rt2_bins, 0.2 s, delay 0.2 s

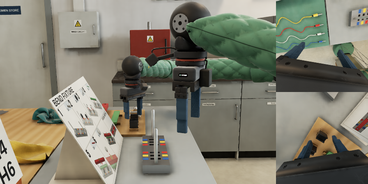R 805 -124 85, 0 0 -100, 70 72 0, 66. L 679 452 233, 0 0 -100, -42 -91 0, 110. Camera 802 1063 420, -2 -98 -20, -100 2 -2

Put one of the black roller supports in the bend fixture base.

0 128 128 123 128 128 153 101 128 128 128 128 128 128 0
